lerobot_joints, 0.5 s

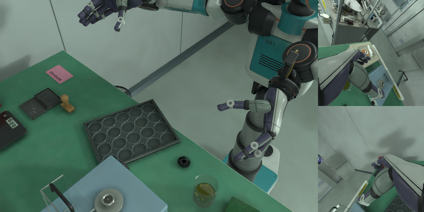R joints 50 75 -13 138 40 -95 134, 472 -353 487, 88 26 -40, 29 -96 0, 93, tips 15 -10 122, 21 103 119, 4 105 123, -13 105 119, -28 101 98. L joints 129 43 -114 143 49 -80 -154, 467 73 383, 72 -62 -32, -46 -77 44, 93, tips 15 10 122, 21 -103 119, 4 -105 123, -13 -106 119, -28 -101 98. Torso joints 480. Camera 848 218 866, -50 -47 -73, -68 73 -1
{"right_j1.pos": 50.2, "right_j2.pos": 75.2, "right_j3.pos": -13.3, "right_j4.pos": 138.2, "right_j5.pos": 40.3, "right_j6.pos": -95.5, "right_j7.pos": 134.4, "right_grip.pos": 100, "right_thumb_x.pos": 14.8, "right_thumb_y.pos": -9.7, "right_thumb_z.pos": 122.0, "right_index_x.pos": 21.3, "right_index_y.pos": 103.4, "right_index_z.pos": 119.1, "right_middle_x.pos": 3.9, "right_middle_y.pos": 105.1, "right_middle_z.pos": 122.9, "right_ring_x.pos": -12.6, "right_ring_y.pos": 105.3, "right_ring_z.pos": 119.5, "right_little_x.pos": -28.4, "right_little_y.pos": 101.5, "right_little_z.pos": 98.4, "left_j1.pos": 128.6, "left_j2.pos": 43.4, "left_j3.pos": -113.5, "left_j4.pos": 143.4, "left_j5.pos": 48.9, "left_j6.pos": -80.2, "left_j7.pos": -153.9, "left_grip.pos": 100, "left_thumb_x.pos": 15.0, "left_thumb_y.pos": 9.7, "left_thumb_z.pos": 122.0, "left_index_x.pos": 21.3, "left_index_y.pos": -103.4, "left_index_z.pos": 119.1, "left_middle_x.pos": 4.0, "left_middle_y.pos": -104.9, "left_middle_z.pos": 122.9, "left_ring_x.pos": -12.6, "left_ring_y.pos": -105.6, "left_ring_z.pos": 119.4, "left_little_x.pos": -28.4, "left_little_y.pos": -101.5, "left_little_z.pos": 98.4, "t1.pos": 480.0}

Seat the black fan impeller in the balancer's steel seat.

{"right_j1.pos": 50.1, "right_j2.pos": 75.2, "right_j3.pos": -13.4, "right_j4.pos": 138.1, "right_j5.pos": 40.2, "right_j6.pos": -95.4, "right_j7.pos": 134.5, "right_grip.pos": 78, "right_thumb_x.pos": 14.8, "right_thumb_y.pos": -9.7, "right_thumb_z.pos": 122.0, "right_index_x.pos": 15.9, "right_index_y.pos": 103.4, "right_index_z.pos": 119.1, "right_middle_x.pos": 4.9, "right_middle_y.pos": 43.9, "right_middle_z.pos": 100.3, "right_ring_x.pos": -11.5, "right_ring_y.pos": 46.3, "right_ring_z.pos": 104.8, "right_little_x.pos": -24.3, "right_little_y.pos": 58.2, "right_little_z.pos": 101.6, "left_j1.pos": 128.5, "left_j2.pos": 43.4, "left_j3.pos": -113.6, "left_j4.pos": 143.4, "left_j5.pos": 48.9, "left_j6.pos": -80.1, "left_j7.pos": -153.9, "left_grip.pos": 100, "left_thumb_x.pos": 15.0, "left_thumb_y.pos": 9.7, "left_thumb_z.pos": 122.0, "left_index_x.pos": 21.3, "left_index_y.pos": -103.4, "left_index_z.pos": 119.1, "left_middle_x.pos": 4.0, "left_middle_y.pos": -104.9, "left_middle_z.pos": 122.9, "left_ring_x.pos": -12.6, "left_ring_y.pos": -105.6, "left_ring_z.pos": 119.4, "left_little_x.pos": -28.4, "left_little_y.pos": -101.5, "left_little_z.pos": 98.4, "t1.pos": 480.0}
